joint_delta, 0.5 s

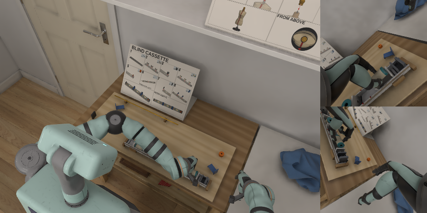R joints 23 118 -34 113 131 -31 -13, 441 -428 142, 0 -1 -100, 91 42 0, 74, tips 13 -4 104, 17 81 107, 3 83 105. L joints 112 -2 -94 75 86 -85 137, 440 -227 81, 1 -11 -99, -100 2 -1, 10, tips 14 -23 104, 13 -54 105, 5 -38 53. Torso joints 204. Base. Camera -39 -340 1128, 54 31 -78, 50 -87 0

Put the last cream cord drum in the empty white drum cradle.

R498498502500495499504501t500500500i500503498m500500500 L458450525423509429456490t499486496i502514495m500500500 B500500500
